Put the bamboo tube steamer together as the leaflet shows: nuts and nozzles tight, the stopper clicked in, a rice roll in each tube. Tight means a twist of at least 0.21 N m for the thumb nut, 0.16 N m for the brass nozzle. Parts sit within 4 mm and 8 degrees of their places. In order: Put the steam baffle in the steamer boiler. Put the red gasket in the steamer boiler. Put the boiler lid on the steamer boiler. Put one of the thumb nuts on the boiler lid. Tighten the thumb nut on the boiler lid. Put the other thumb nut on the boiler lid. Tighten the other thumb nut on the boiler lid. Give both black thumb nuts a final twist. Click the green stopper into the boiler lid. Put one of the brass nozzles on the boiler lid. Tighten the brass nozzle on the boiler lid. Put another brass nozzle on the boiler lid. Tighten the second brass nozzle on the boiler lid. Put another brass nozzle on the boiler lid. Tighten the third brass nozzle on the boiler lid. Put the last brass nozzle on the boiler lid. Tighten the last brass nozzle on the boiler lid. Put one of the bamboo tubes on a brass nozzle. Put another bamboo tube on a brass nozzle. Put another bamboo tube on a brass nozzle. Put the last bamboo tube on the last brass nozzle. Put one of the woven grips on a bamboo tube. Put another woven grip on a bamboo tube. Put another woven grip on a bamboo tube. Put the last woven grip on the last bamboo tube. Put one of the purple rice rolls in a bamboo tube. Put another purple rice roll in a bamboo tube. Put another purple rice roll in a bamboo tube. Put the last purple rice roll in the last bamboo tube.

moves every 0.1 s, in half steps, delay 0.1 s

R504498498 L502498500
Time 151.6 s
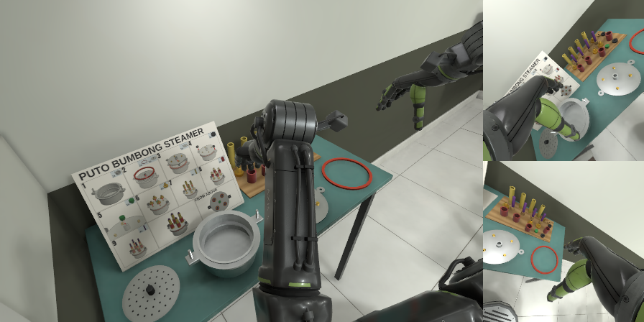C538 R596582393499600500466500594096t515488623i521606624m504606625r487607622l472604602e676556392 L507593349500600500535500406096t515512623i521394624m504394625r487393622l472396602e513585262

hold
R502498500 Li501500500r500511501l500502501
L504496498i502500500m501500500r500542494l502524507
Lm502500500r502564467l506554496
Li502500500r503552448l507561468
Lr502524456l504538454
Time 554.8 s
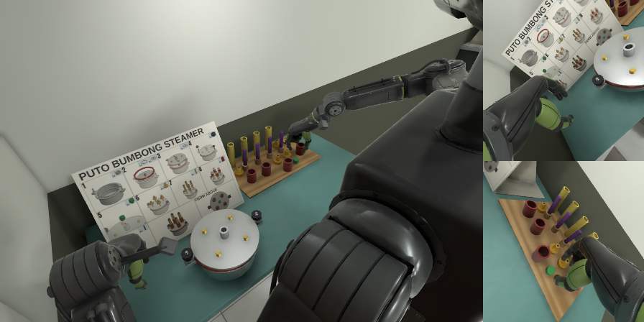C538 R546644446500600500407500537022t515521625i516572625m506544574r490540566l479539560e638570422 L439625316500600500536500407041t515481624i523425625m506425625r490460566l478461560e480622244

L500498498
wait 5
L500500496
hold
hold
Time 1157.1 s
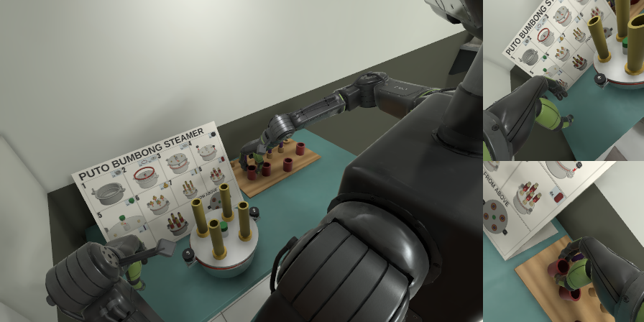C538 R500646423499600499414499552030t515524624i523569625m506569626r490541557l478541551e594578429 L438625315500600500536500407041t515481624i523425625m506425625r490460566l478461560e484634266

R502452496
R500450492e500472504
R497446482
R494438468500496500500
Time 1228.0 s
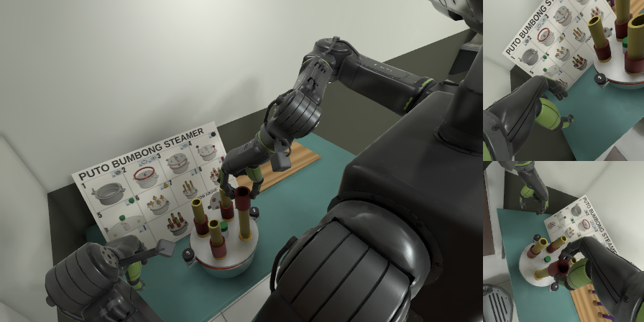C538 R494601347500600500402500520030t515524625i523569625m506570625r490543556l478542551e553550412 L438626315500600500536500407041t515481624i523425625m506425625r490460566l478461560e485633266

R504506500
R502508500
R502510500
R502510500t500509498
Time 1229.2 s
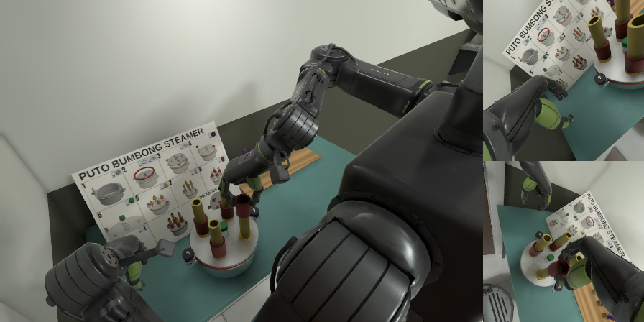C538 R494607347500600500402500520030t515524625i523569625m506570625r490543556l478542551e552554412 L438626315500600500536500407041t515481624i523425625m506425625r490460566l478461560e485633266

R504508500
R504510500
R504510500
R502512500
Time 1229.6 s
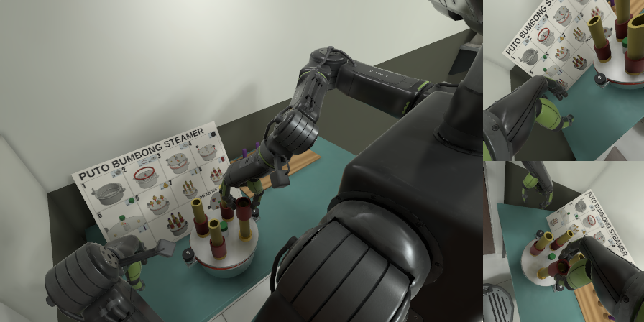C538 R494610347500600500402500520030t515524625i523569625m506570625r490543556l478542551e552555412 L438625315500600500536500407041t515481624i523425625m506425625r490460566l478461560e485633266

R502512500
R504510500
R504508502
R502508502
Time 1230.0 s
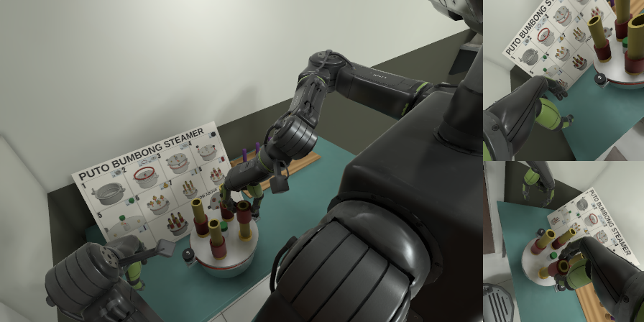C538 R494613347500600500402500520030t515524625i523569625m506570625r490543556l478542551e551557412 L438626315500600500536500407041t515481624i523425625m506425625r490460566l478461560e485633266

R502510500e498500498
R502510500
R504508500
R504508500
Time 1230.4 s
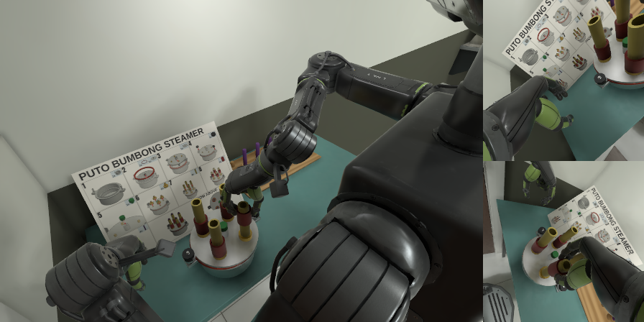C538 R494615347500600500402500520030t515524625i523569625m506570625r490543556l478542551e551558412 L438626315500600500536500407041t515481624i523425625m506425625r490460566l478461560e485633266

R504510500
R502510500
R502510500
R502510500
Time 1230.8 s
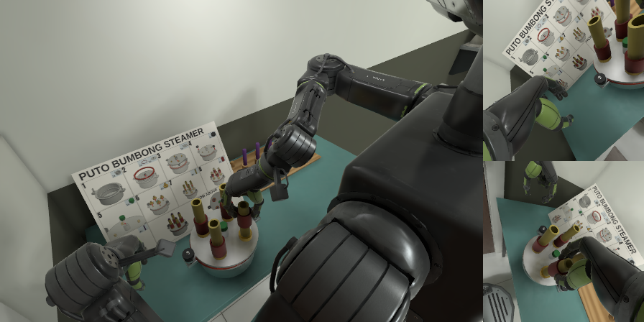C538 R494618347500600500402500520030t515524625i523569625m506570625r490543556l478542551e551559412 L438625315500600500536500407041t515481624i523425625m506425625r490460566l478461560e485633266

R504510500
R504508500
R504510500
R504510500
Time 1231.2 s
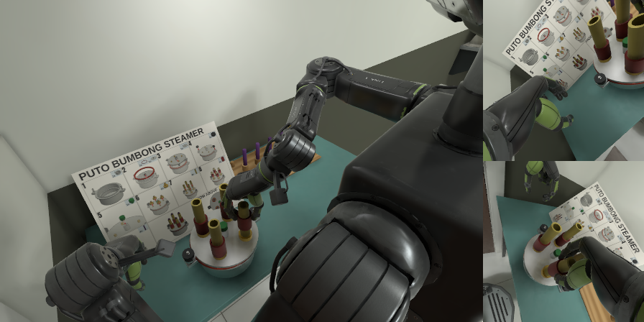C538 R494620347500600500402500520030t515524625i523569625m506570625r490543556l478542551e551561412 L438626315500600500536500407041t515481624i523425625m506425625r490460566l478461560e485633266

R502510500
R502508500
R502508500
R504510500
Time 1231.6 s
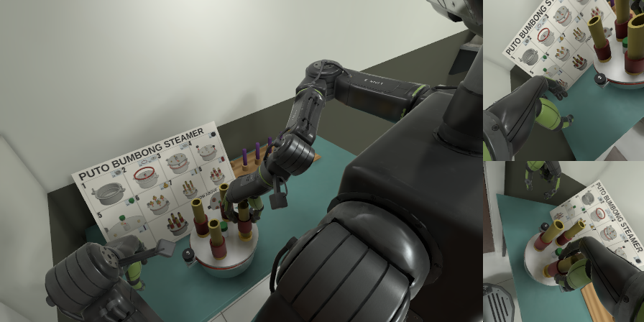C538 R494623347500600500402500520030t515524625i523569625m506570625r490543556l478542551e551563412 L438626315500600500536500407041t515481624i523425625m506425625r490460566l478461560e485633266

R504510500
R502508500
R502506500
R504504500
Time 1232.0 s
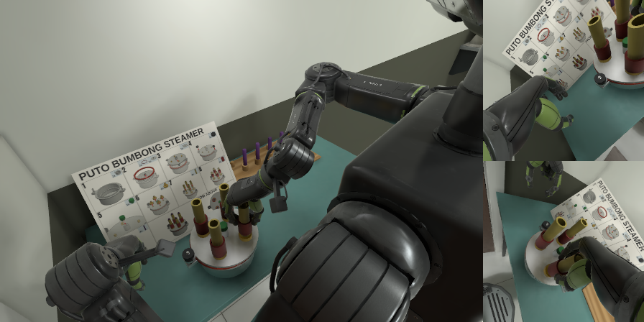C538 R494625347500600500402500520030t515524625i523569625m506570625r490543556l478542551e551564412 L438626315500600500536500407041t515481624i523425625m506425625r490460566l478461560e485633266

R504502500
R504500500
hold
hold
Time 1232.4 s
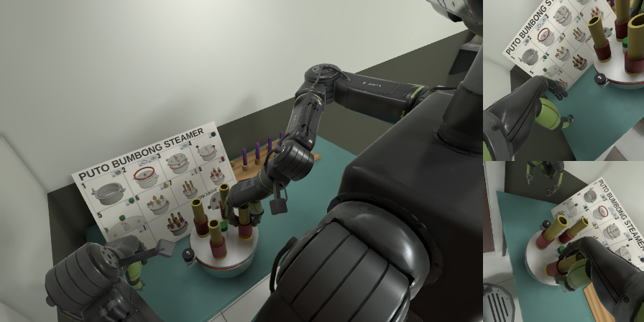C538 R495626347500600500402500520030t515524625i523569625m506570625r490543556l478542551e551565412 L438626315500600500536500407041t515481624i523425625m506425625r490460566l478461560e485633266

Rt499510497m501495498
hold
hold
hold
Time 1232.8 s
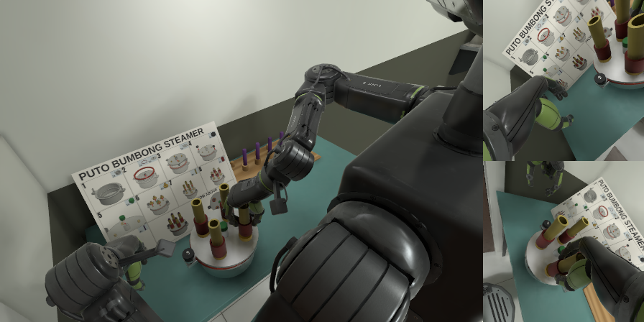C538 R495626347500600500402500520030t514525624i523569625m507570625r490543556l478542551e551565412 L438626315500600500536500407041t515481624i523425625m506425625r490460566l478461560e485633266

hold
hold
Rt501509498
hold
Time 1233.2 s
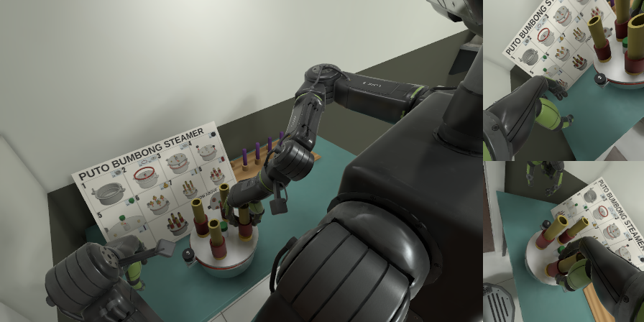C538 R495626347500600500402500520030t513525624i523569625m507570625r490543556l478542551e551565412 L438626315500600500536500407041t515481624i523425625m506425625r490460566l478461560e485633266

Rt501506499i500498500m500496499
Rt500501500i500499500m500499500
Rt500498500i500502500m500502500
Rt499496500i500504500m500504500
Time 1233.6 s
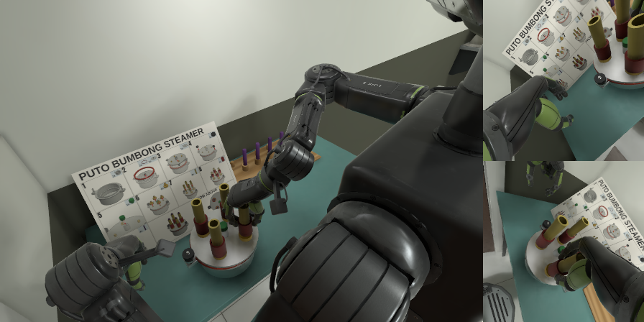C538 R495626347500600500402500520031t514524624i524569625m507571625r490543556l478542551e551565412 L438626315500600500536500407041t515481624i523425625m506425625r490460566l478461560e485633266

Rt500493500i500508500m500507500r500499501l500499501
Ri500507500r500500503
Rt501496500r500498506l501498505
Rt501498500m499501500r500499504l500499503
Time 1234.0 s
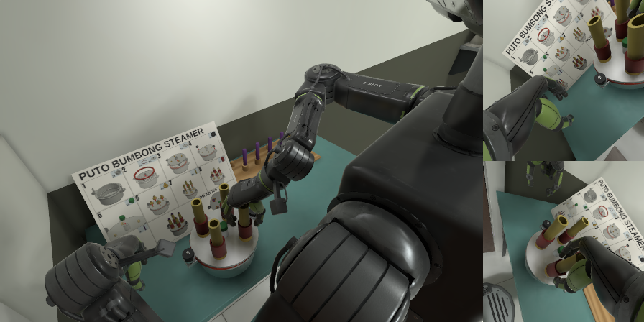C538 R495626347500600500402500520045t514517624i524577625m507578625r490543558l478541552e551565412 L438626315500600500536500407041t515481624i523425625m506425625r490460566l478461560e485633266

Rt501499500r500498506l501499506
Rr500499505l500499504
Rr500499503l501499504
Rr500500502l500500502
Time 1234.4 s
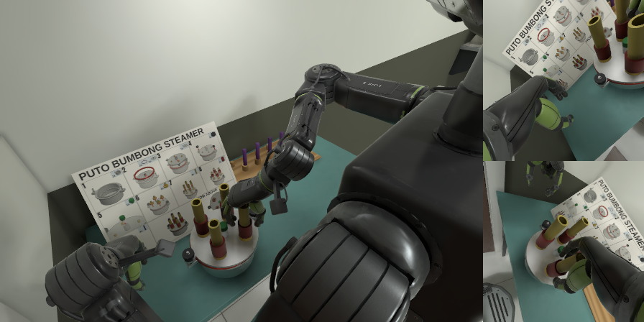C538 R495626347500600500402500520047t514516624i524577625m506578625r490540565l479539558e551565412 L438626315500600500536500407041t515481624i523425625m506425625r490460566l478461560e485633266

Rl500500501
R504496500
R504488500
R504478502
R502470502
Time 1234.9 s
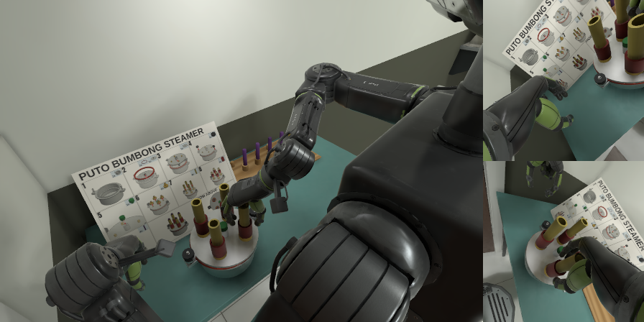C538 R495625347500600500402500520047t515516624i524577625m506578625r490540566l479539559e551565412 L438626315500600500536500407041t515481624i523425625m506425625r490460566l478461560e485633266

R502464502e500472498
R504458500
R504454498
R502454498
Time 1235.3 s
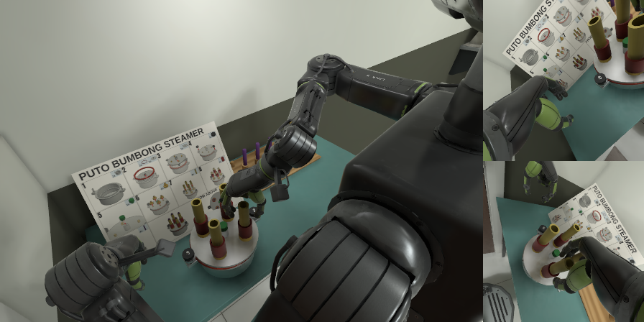C538 R495617347500600500402500520047t515516624i524577625m506578625r490540566l479539559e551559412 L438625315500600500536500407041t515481624i523425625m506425625r490460566l478461560e485633266

R500454500
R500452502
R504452506
R507454518
